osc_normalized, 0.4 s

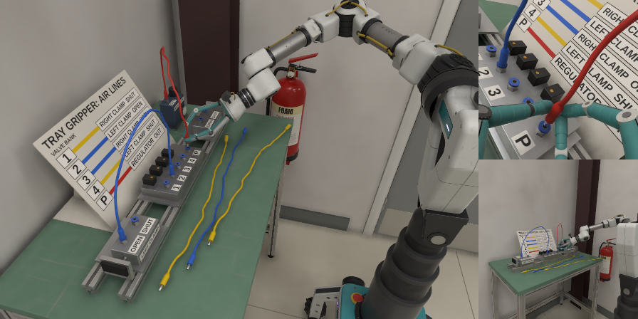R 725 -85 114, 71 53 -46, 58 -81 -4, 5, tips 0 -13 199, 4 6 197, -4 6 197. Camera 330 738 740, 21 -76 -62, -96 -27 1

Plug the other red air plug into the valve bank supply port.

[-0.008, 0.015, -0.067, 0.046, -0.058, 0.001, 0.81, 0.000, 0.000, 0.000, 0.000, 0.000, 0.000, 0.000, 0.000, 0.000]
